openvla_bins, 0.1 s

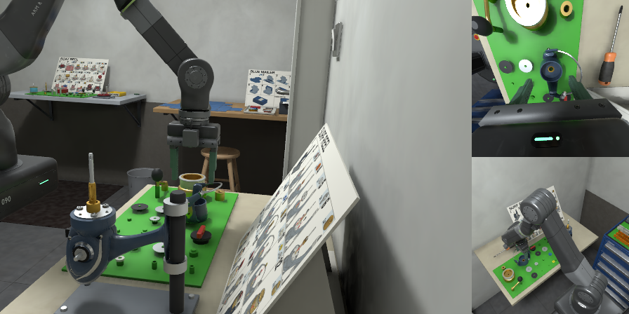R -98 43 904, -5 97 25, 99 7 -9, 74. Base. Camera 373, 5 -97 -25

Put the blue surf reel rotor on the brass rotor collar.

128 131 128 128 128 128 171 128 128 128
